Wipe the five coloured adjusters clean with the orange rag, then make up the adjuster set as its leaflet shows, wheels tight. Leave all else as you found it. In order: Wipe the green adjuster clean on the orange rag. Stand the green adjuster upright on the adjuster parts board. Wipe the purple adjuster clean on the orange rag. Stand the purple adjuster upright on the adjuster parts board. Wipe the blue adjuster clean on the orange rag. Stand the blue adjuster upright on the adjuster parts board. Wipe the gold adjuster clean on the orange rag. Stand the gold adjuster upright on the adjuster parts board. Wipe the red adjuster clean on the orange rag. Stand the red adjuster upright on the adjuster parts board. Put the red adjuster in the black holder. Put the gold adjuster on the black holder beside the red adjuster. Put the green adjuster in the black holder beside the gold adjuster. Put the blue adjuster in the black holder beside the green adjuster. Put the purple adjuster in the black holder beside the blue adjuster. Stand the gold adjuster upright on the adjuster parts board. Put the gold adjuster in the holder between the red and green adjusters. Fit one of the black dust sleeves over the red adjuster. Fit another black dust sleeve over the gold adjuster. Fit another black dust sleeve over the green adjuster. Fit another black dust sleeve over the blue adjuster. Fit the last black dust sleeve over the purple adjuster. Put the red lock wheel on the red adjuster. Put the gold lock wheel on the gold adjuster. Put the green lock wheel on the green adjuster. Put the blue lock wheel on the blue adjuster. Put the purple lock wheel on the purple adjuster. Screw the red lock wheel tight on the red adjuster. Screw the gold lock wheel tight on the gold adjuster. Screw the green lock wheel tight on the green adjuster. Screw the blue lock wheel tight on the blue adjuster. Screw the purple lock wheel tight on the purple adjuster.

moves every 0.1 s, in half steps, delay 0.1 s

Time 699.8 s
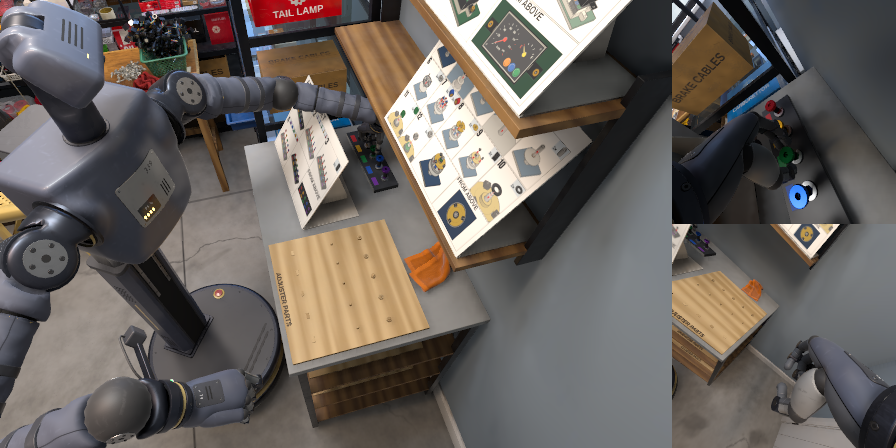C554 R451687290500600500592500538011t517528607i517566608m506543574r490540566l479539560e359665255 L526758516505599487537486408029t515475624i524431625m506431625r490460566l479461560e454688498

L498500499500504500500t500496500i500505500m500505500
L497500501500514500500
L499498502500552500500t500496500
L501498503500592500500t501495499i499502499m500502499
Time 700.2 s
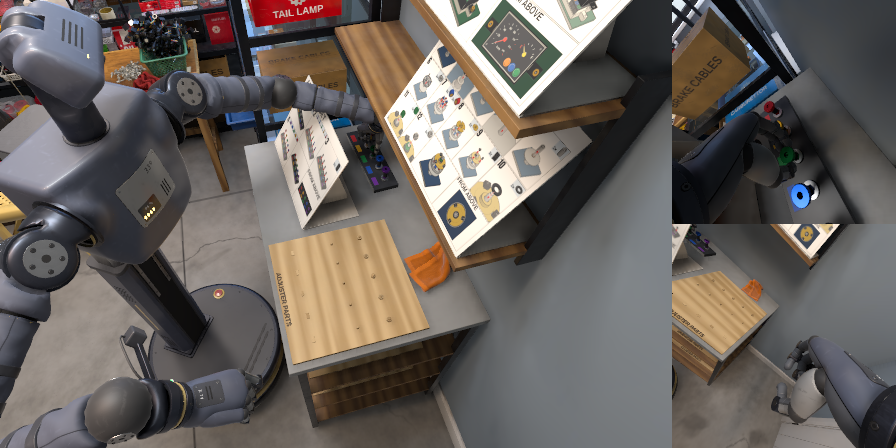C554 R451687290500600501592500538011t517528607i517566608m506543574r490540566l479539560e359665255 L526758516503599487521486403023t515473624i524435625m506434626r490460566l479461560e451687501

L502500501500614500500t501487496i499505498m500506497r500500498l500500498
L503500499499618502500t502480493i498509497m500510495r500500497l501500497
L503498499499618502500t501482494m500509496e459442549
L503498497498614499500i499509498m500510497r500500497l501499497
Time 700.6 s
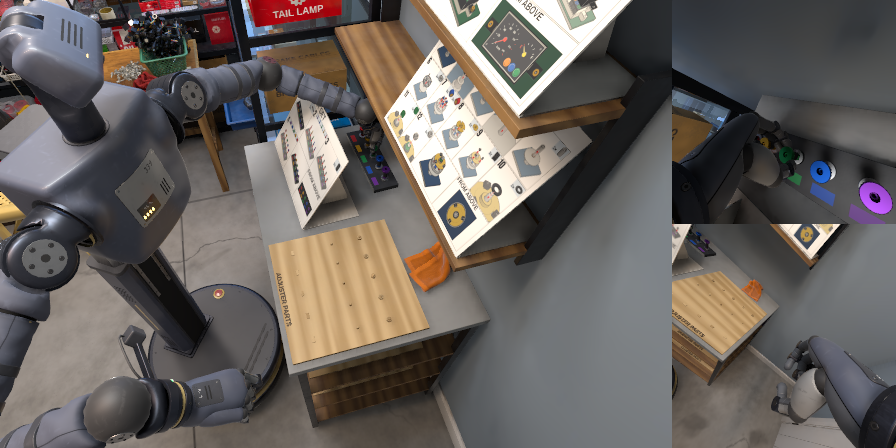C554 R451687290500600501592500539011t517528607i517566608m506543574r490540566l479539560e359666255 L526758516491599489442486420019t516470623i523436625m506435625r490460563l479461557e440678513

L501498496498602499500t500483495r500500497
L501498498498590499500l500500498
L501498498499580497500t500485495i499507497r500500497l500500498
L501500498499572497500t500488496i499505498m499508497l500500498
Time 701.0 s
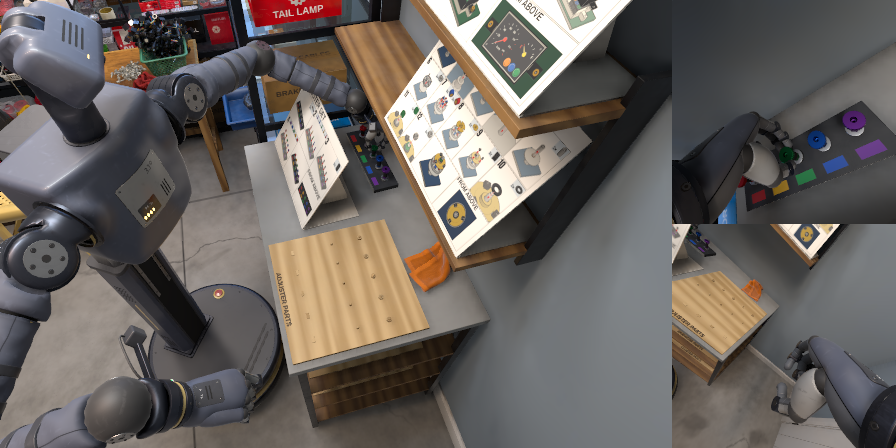C554 R451687290500600501592500538011t517528607i517566608m506543574r490540566l479539560e359666255 L526758516486599497404486475019t515470624i524437625m507435625r491460560l479460554e437672516

L500498500500568500500t500491498i499504499m499506498r500499497l500499498
L501498498500568500500l500499498
L501498498500568500500t500490497m500507497
L499500497500574500500t500490497m500506497r499499499l500499499
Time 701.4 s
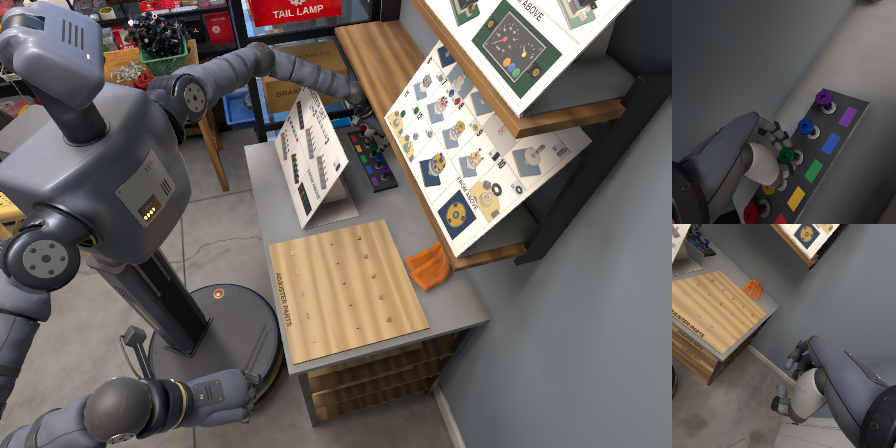C554 R451687290500600501592500538011t517528607i517566608m506543574r490540566l479539560e359666255 L526758516486599504404486524020t515471624i524437625m506435625r491459557l479459552e438675515

L499500497500580500500t500491498i500503499m500506498l500499499
L499500497500584500500m500505498r499499499e544534461
L498500499500588500500t500490498r500499499
L498500499500586500500r500498499
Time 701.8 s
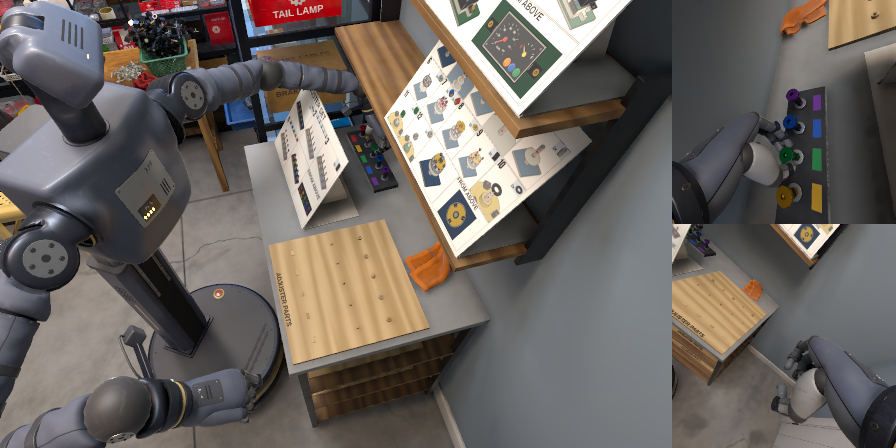C554 R451687290500600500592500538011t517528607i517566608m506543574r490540566l479539560e359666255 L526758516491599511434486574020t515471624i524437625m506435625r490458556l478458551e446682507

L497500497500556500500t499491497
L499500497502522501500
L497500501t499494498i499502499m500504498
Lt500495499i499501500
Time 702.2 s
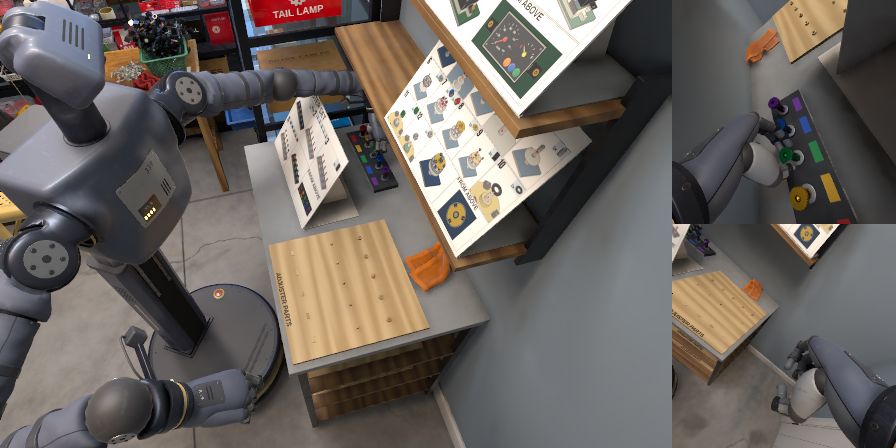C554 R451687290500600500592500539011t517528607i517566608m506543574r490540566l479539560e359666255 L525758515494599513455486588020t514471624i524437625m506435625r490457556l478458551e453683501

Lm500504499
L500500500500496500500t500498500i500501500m500502500
L502500501500486500500t500500499i501500500m500499500
L500496504500456500500t500502500i501498500m500498500
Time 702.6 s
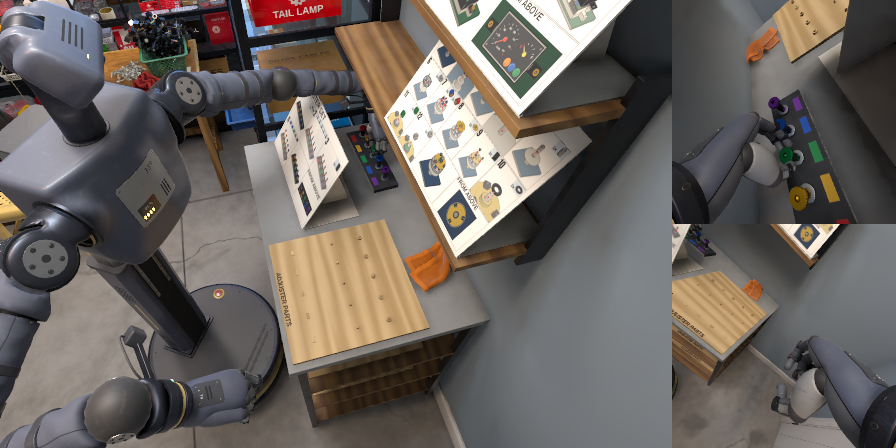C554 R451687290500600501592500538011t517528607i517566608m506543574r490540566l479539560e359666255 L526758515493599512451486586021t514472624i524436625m506434625r490457556l478458551e452683502

L500492504500424500500t500502500i500497500m500497500
L499488502500412500500t500502500e432460562
L500488500498414499500i500498500m500498500r500501501l500501501e452448548
L500492500499420497500t500502500i500498500r500500503l500500503
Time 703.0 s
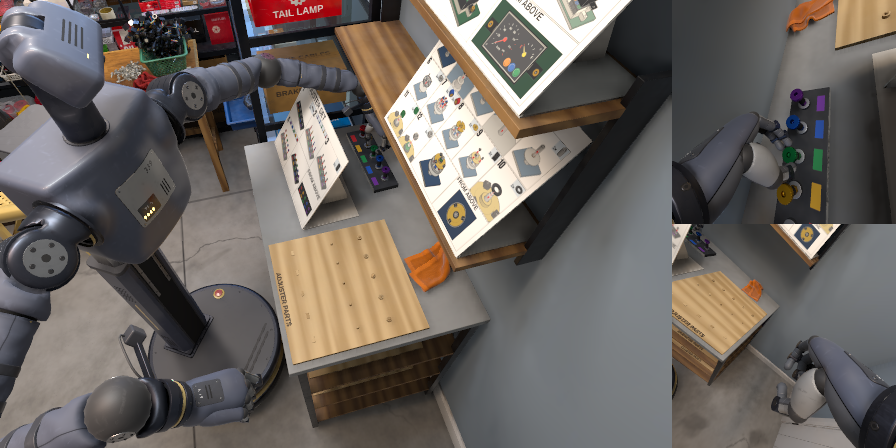C554 R451687290500600500592500539011t517528607i517566608m506543574r490540566l479539560e359666255 L525756516487599507412485545026t514474624i524433625m507431625r490457556l478458551e439676514

L503496499501426498500r500501505l500501503
L502500501500428500500t501501501r500503505l501502506
L501500503498430499500i500499501r500502505
L499500502498430499500i500499500r500500503l500500503
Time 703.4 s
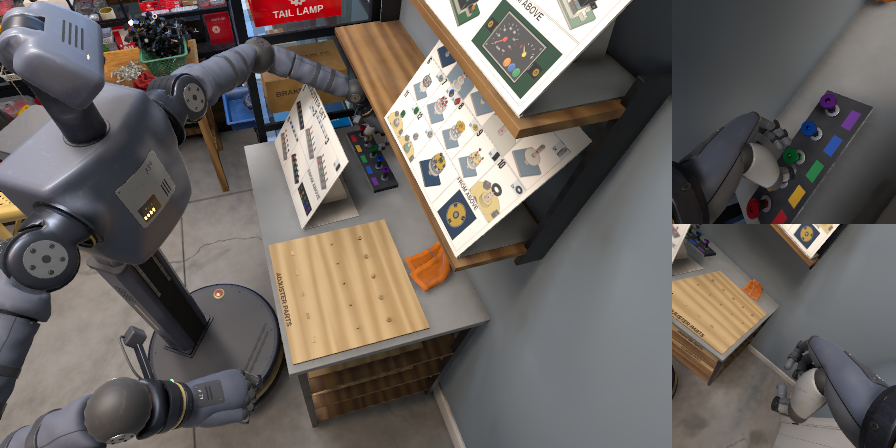C554 R451687290500600501592500538011t517528607i517566608m506543574r490540566l479539560e359666255 L526756516486599500401486494029t515475624i524431625m507431625r490460562l479461557e437670517

L499502502500424500500r500499503l500500502e499510497
L499506502500418500500r500500502
L499512502500406500500
L501512503500400500500r500501501l501500501
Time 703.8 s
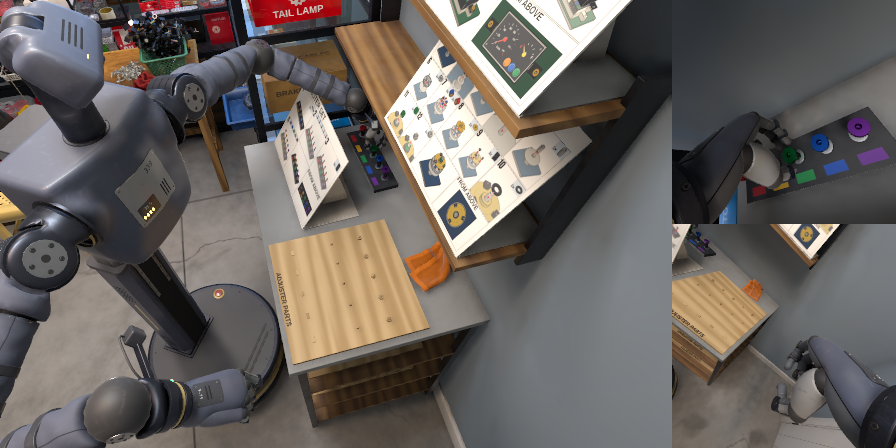C554 R451687290500600500592500538011t517528607i517566608m506543574r490540566l479539560e359666255 L526757516489599491422486440029t515475625i524431625m507431625r490459565l478461559e438674515

L501508503501430498500
L499504502502470501500r500500501
hold
hold
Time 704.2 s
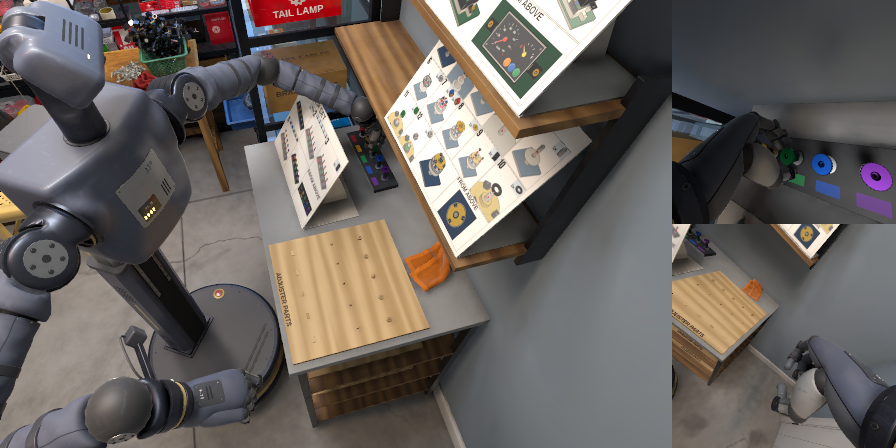C554 R451687290500600500592500539011t517528607i517566608m506543574r490540566l479539560e359666255 L526758516492599489444486418029t515475625i524431625m507431625r490460566l479460560e440678513

hold
hold
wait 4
L500500500500504500500t500495500i500503500m500505500
L500500500500514500500i500504500
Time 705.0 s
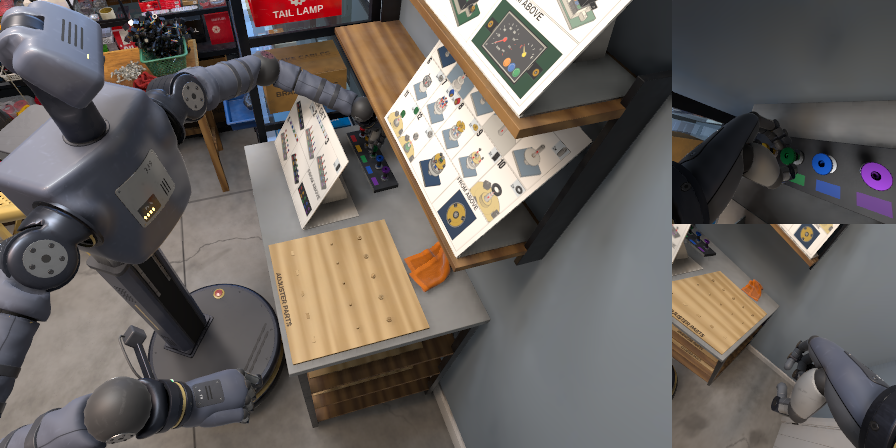C554 R451687290500600500592500538011t517528607i517566608m506543574r490540566l479539560e359666255 L526758516492599489444486418029t515475625i524431625m507431625r490460566l479460560e440678513

L501500498500542500500i500504500m500505500
L499500497500568500500t500496499i499500500m500502499
L499500497498580499500t501488496i499503499m500505497r500500498l500500498
L501500498498580499500t501482494i499506498m499508496r500500497
